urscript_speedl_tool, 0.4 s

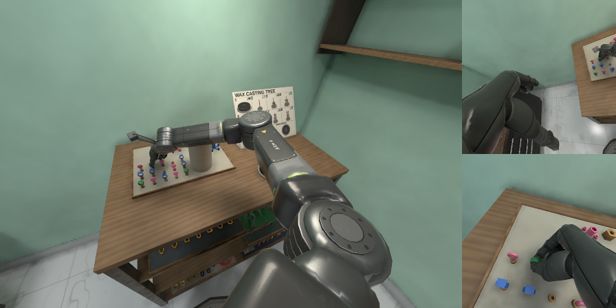R -320 491 498, -38 91 -18, -32 5 95, 0, tips 15 40 124, 16 54 126, 6 44 74, -10 40 66, -22 39 60. L -281 20 89, 0 100 -1, 75 0 -66, 96, tips 15 12 123, 21 -106 124, 4 -106 125, -13 -107 122, -28 -104 102. Head -49 37. Camera 530, 4 64 77, 100 -6 0

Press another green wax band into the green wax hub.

speedl(in_tool([0.026, -0.003, -0.053, 0.00, 0.00, 0.00]), a=5) # right
rq_move(255) # right
set_thumb([0.002, 0.027, -0.012]) # right
set_index([0.004, -0.028, -0.013]) # right
set_middle([0.000, 0.000, -0.008]) # right
set_ring([0.000, 0.000, -0.005]) # right
set_little([0.002, 0.000, -0.007]) # right
speedl(in_tool([0.000, 0.000, 0.000, 0.00, 0.00, 0.00]), a=5) # left
rq_move(0) # left
set_thumb([0.000, 0.000, 0.000]) # left
set_index([0.000, 0.000, 0.000]) # left
set_middle([0.000, 0.000, 0.000]) # left
set_ring([0.000, 0.000, 0.000]) # left
set_little([0.000, 0.000, 0.000]) # left
set_head([0.00, 0.00])
